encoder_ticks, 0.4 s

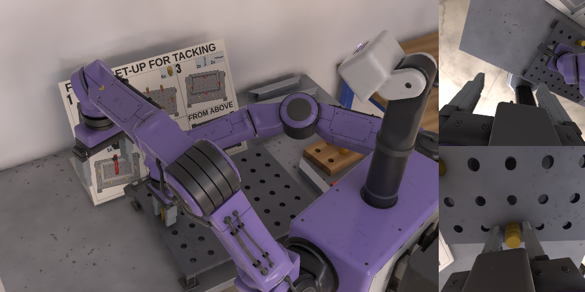R joints 96 -14 60 48 92 85 -51, 544 102 69, 0 0 -100, -99 13 0, 38. L joints 161 18 13 85 8 -96 40, 519 276 376, 0 0 -100, 0 -100 0, 94. Torso joints 746. Base. Camera -244 767 1226, 50 -55 -66, -72 -69 3
3136,1885,2728,2594,3093,3011,1472,38,3880,2249,2195,3015,2138,959,2501,94,746,0,0,2048

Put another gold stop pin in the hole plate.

3213,1910,2755,2636,3105,3067,1455,38,3880,2249,2195,3016,2138,959,2501,94,747,0,0,2048
